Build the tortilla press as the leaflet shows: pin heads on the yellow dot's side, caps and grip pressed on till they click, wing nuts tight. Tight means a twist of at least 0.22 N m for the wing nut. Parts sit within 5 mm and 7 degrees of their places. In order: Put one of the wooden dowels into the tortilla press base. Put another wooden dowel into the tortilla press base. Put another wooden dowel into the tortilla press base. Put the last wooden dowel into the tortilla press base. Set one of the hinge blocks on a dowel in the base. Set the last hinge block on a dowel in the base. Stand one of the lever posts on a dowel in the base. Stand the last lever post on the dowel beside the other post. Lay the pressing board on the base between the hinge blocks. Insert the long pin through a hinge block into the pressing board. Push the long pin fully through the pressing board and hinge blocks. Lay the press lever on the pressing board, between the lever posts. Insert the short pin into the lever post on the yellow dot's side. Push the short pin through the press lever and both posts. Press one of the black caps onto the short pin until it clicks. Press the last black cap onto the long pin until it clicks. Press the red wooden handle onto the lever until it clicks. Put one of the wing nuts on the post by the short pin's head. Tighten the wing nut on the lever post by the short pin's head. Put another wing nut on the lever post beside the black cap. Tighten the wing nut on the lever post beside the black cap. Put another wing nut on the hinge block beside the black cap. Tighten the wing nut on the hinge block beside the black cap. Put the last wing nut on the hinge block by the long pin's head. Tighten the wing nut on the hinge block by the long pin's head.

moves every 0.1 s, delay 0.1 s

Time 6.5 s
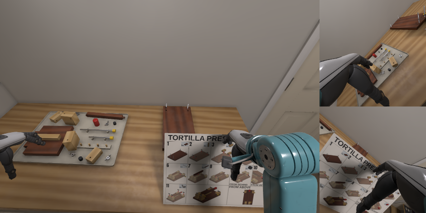C542 R554606312500600500515500599096t515488623i521606624m504606625e566613245 L392614315500600500485500401096t515512623i521394624m504394625e394599229 E509542

hold
B501501495
B504503483
B508506467
B511509452
B514511441
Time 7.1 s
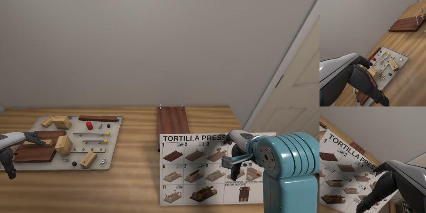C542 R554606312500600500516500599096t515488623i521606624m504606625e566613246 L392614315500600500485500401096t515512623i521394624m504394625e394599227 E509542

B516512434
B516512432
B515512435
B513511442
B511508453
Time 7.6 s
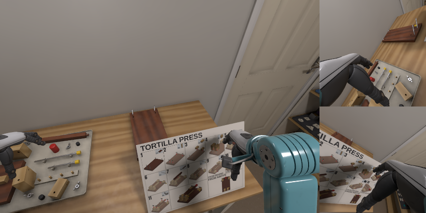C542 R554606312500600500516500599096t515488623i521606624m504606625e566613246 L392614315500600500485500401096t515512623i521394624m504394625e394599226 E509542

B507505468
B503503484
hold
hold
hold
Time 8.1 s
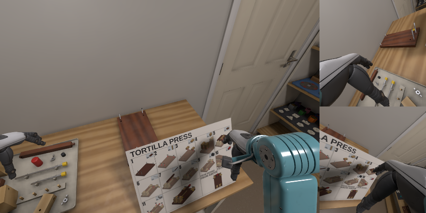C542 R554606312500600500516500599096t515488623i521606624m504606625e566613245 L392614315500600500485500401096t515512623i521394624m504394625e394599229 E509542

hold
hold
hold
hold
E512500
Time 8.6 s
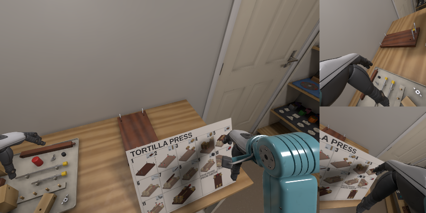C542 R554606312500600500516500599096t515488623i521606624m504606625e566613245 L392614315500600500485500401096t515512623i521394624m504394625e394599229 E509542

E538499
E572497
E601496
E616495
E613495
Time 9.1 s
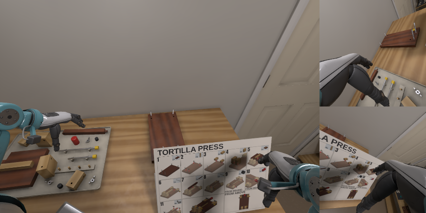C542 R577606291500600500545500589096t515488623i521606624m504606625e568613224 L423614344500600500455500411096t515512623i521394624m504394625e399599262 E527541

E591496
E557498
hold
hold
hold
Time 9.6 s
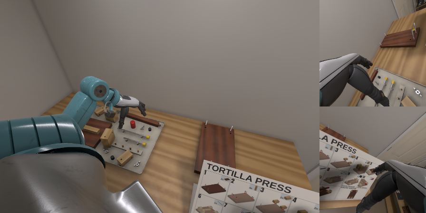C541 R594606258500600500576500566096t515488623i521606624m504606625e560614199 L472614365500600500425500434096t515512623i521394624m504394625e418599298 E549540

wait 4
Li499500500m500507500
Li497500500m500533494
Li495500500m501555473
Li495500500m502549457
Lm502526462
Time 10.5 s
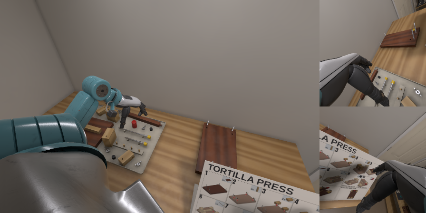C541 R594606257500600500576500565096t515488623i521606624m504606625e560614199 L472614365500600500424500435085t515512623i518395624m504430617e419599298 E550540

Lm501508479
Lm500503492
Lm500500495
hold
hold
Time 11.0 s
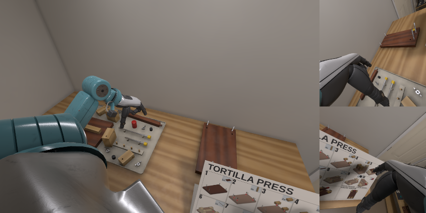C541 R594606257500600500576500565096t515488623i521606624m504606625e560614199 L472614365500600500424500435072t515512623i515395624m506457577e419599298 E550540

hold
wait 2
L500512499500491500500t500495502i500511502
L500526499500481500500t500489502i500517502
L500541498500472500500t500489501i500515501
L501551497500466500500t500488500i500511500
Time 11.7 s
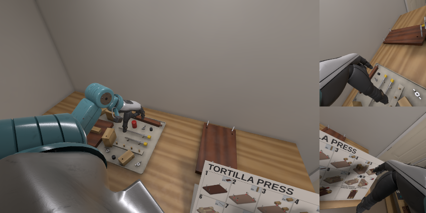C541 R594606257500600500576500565096t515488623i521606624m504606625e560614199 L472621365500600500437500422057t515504625i515408626m506456575e421602294 E550540

L501559496500461500500t500490500i500511500
L501561496501459500500t500490500i500511500e533518464
L502557496501462501500t500489500i500511500e520509479
L501549498501467501500t500490500i500512500e512505492
L500538499501477500500t500491500i500513500e507503499
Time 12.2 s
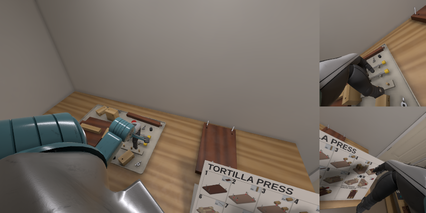C541 R594606257500600500576500565096t515488623i521606624m504606625e560614199 L473651363500600499499499400032t515488625i515425626m506456575e435612277 E550540

L500528499501487500500t500491500i500506500e502501502
L500515499t500490500i500505500e500500502
L500505500500498500500t500489500e500500501
Lt500491498i501512497m500500498
L500500500t500498499i500501499m500500499
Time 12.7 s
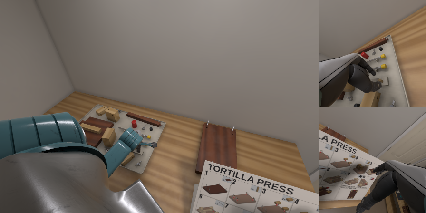C541 R594606257500600500576500565096t515488623i521606624m504606625e560614199 L473660363500600500517500402012t515473625i515436626m506456575e437613277 E550540

Lt500499500
L500503500m500500501e497498502
L500510500e492496506
L500513500e492497507
L499513501
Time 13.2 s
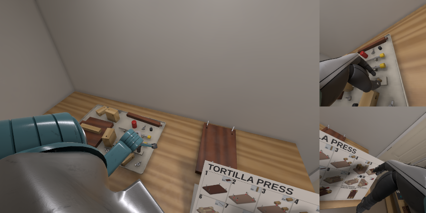C541 R594606257500600500576500565096t515488623i521606624m504606625e560614199 L473663363500600500517500401009t515471624i516437625m506456574e435612278 E550540

L500509500
L501506500
L500503500t500494500i500503501
hold
Lt500495500i501505500
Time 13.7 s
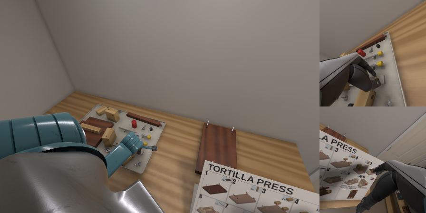C541 R594606257500600500576500565096t515488623i521606624m504606625e560614199 L473667363500600500517500401006t515468624i515438626m506456574e435612279 E550540

L500500500t500495500i501507500
Lt500496500
Lt499495500i500506500
Lt500497499i500504498m500500499
Lt501494497i501508496m500500497
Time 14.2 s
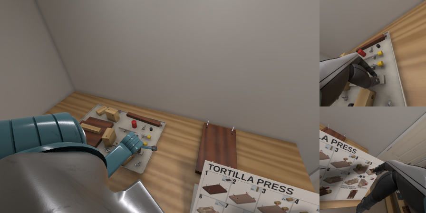C541 R594606257500600500576500565096t515488623i521606624m504606625e560614199 L473667363500600500517500401000t515463625i516444627m506456574e435612279 E550540

Lt501493497i501507497
Lt501491498i501508498m500500497
Lm500500497
Lm500500497
hold
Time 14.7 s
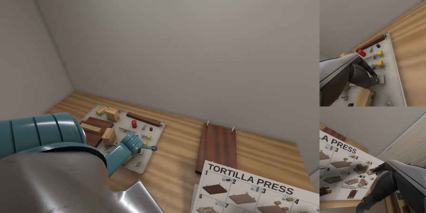C541 R594606257500600500576500565096t515488623i521606624m504606625e560614199 L473667363500600500517500401000t515463625i516444626m506456570e435612279 E550540

Lm500500497
L500499500
L500496500m500500497
L500492500
L500490500
L500488500
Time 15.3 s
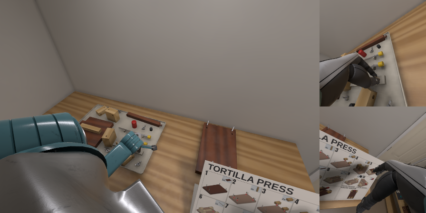C541 R594606257500600500576500565096t515488623i521606624m504606625e560614199 L473665363500600500517500401000t515463625i516444626m506456566e434612279 E550540

L500485500
L500487501
hold
L500499500
hold
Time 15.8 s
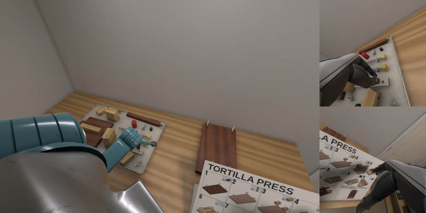C541 R594606257500600500576500565096t515488623i521606624m504606625e560614199 L473659363500600500517500401000t515463625i516444626m506456565e433611279 E550540

hold
L512499502500508501500
L525498503500516501500
L539497504500523500500
L548495502500529499500
L558492500500534499500e499493536
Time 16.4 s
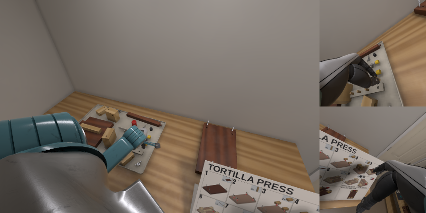C541 R594606257500600500576500565096t515488623i521606624m504606625e560614199 L482659364499600500497500400000t515463625i516444626m506456565e433611284 E550540

L563491497500538500500
L565491494500540500500
L566490491500540499500
L565490488500540498500
L565490485500540498500
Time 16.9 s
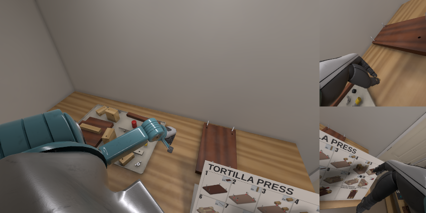C541 R594606257500600500576500565096t515488623i521606624m504606625e560614199 L514654362499600501436500423000t515463625i516444626m506456565e437607305 E550540

L564490482500540499500
L563490480499539499500
L563491477499540499500
L562493473499540499500
L559497468500540498500
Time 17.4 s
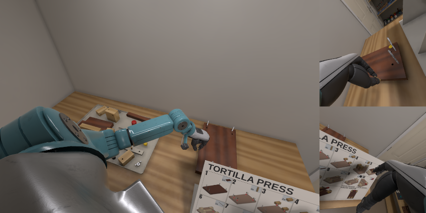C541 R594606257500600500576500565096t515488623i521606624m504606625e560614199 L547650353501600500401501484000t515463625i516444626m506456565e457601323 E550540

L555502465499539498500
L544510467499535499500
L531518472500530499500
L516523482500521499500
L506522492500512499500
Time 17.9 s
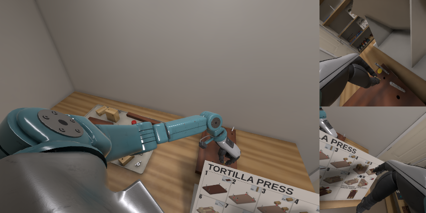C541 R594606257500600500576500565096t515488623i521606624m504606625e560614199 L572653337502600499412502547000t515463625i516444626m506456565e487595325 E550540

L501514498
hold
L500501500
hold
hold
L500501501
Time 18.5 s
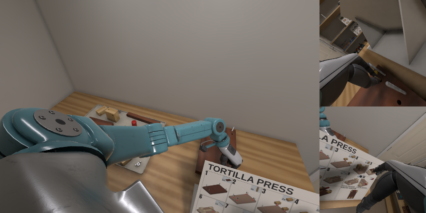C541 R594606257500600500576500565096t515488623i521606624m504606625e560614199 L574660335503600498417503556000t515462625i516444626m506456565e493594322 E550540

hold
L500502501
hold
L500503500
L500503500
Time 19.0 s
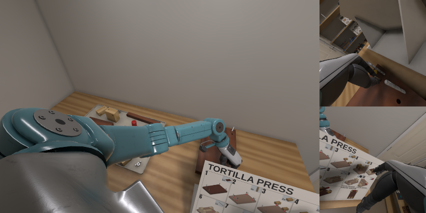C541 R594606257500600500576500565096t515488623i521606624m504606625e560614199 L574660335503600498417503556000t515462625i516444626m506456565e493594322 E550540

L500503500
L500502500
hold
hold
hold
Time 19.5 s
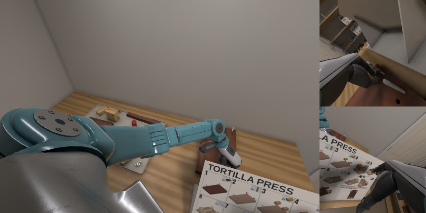C541 R594606257500600500576500565096t515488623i521606624m504606625e560614199 L574662335503600498417503556000t515462625i516444626m506456565e494594322 E550540

L500502500
L500504500
L500505500
L500504501
L500503500
L500501500
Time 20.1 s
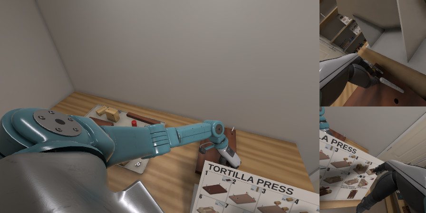C541 R594606257500600500576500565096t515488623i521606624m504606625e560614199 L574663335503600498417503556000t515462625i516444626m506456565e495594321 E550540

hold
hold
Lt500496499i501504499
Lt500499500i500501500
Lt500501500i500499500
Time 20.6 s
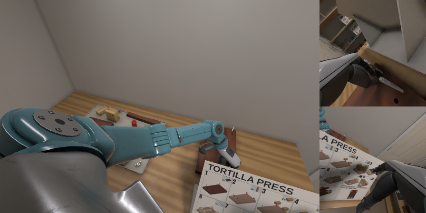C541 R594606257500600500576500565096t515488623i521606624m504606625e560614199 L574664335503600498417503556000t515463625i516444626m506456565e495594321 E550540

Lt500502500i500499500
Lt500502500i500498500
Lt500503500i499497500
Lt500505499i499494499m500500502
Lt500504499m500499504
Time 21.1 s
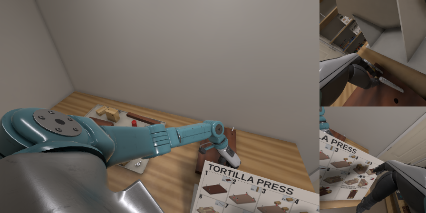C541 R594606257500600500576500565096t515488623i521606624m504606625e560614199 L574664335503600499417503556003t515466625i516441626m506456565e495594321 E550540

Li500497499m500500504
Lt500501500i500499500m500500504
L500494500t500499500m500500502
L500482500t500499500m500500502
L498474503500496501500t500501500i500499500m500500502
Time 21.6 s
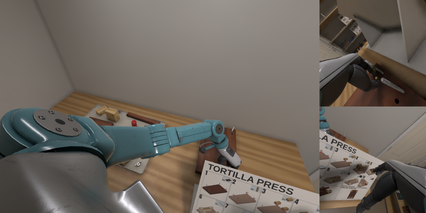C541 R594606257500600500576500565096t515488623i521606624m504606625e560614199 L574662335503600499417503556008t515469624i515437626m506456571e494594321 E550540

L494473507499487501500m500500502
L485476514498477501500m500500502
L474480523498469501500
L462485528497463501500m500501501
L454490530496460500500e443512497
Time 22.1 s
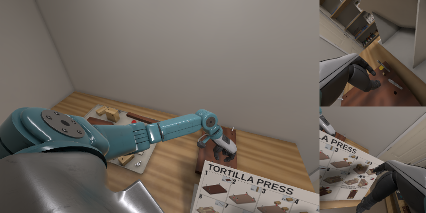C541 R594606257500600500576500565096t515488623i521606624m504606625e560614199 L566649342501600497403502523009t515470624i515436626m506456573e479597326 E550540

L449494528496459500500e444512490
L447498526496458500500
L446500523496458499500
L445501521497458499500
L444503519497458499500
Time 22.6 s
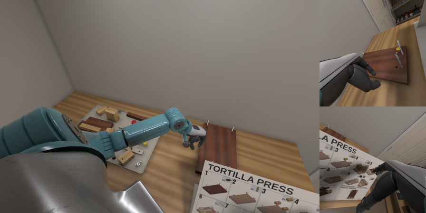C541 R594606257500600500576500565096t515488623i521606624m504606625e560614199 L539647355507600493413502450009t515470624i515436626m506457574e450602320 E550540

L443504517497458498500
L442505514497458498500e478513458
L441505512498457498500
L441506510498457498500
L441507508499458497500
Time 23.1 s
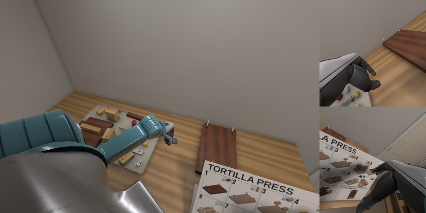C541 R594606257500600500576500565096t515488623i521606624m504606625e560614199 L509648364516599497471502404009t515470624i515436626m506457574e436608301 E550540

L441509506499458497500
L441509503499457497500
L442510500500458498500e509507468
L443512498500458498500e501502479
L448513496501461498500e495499489
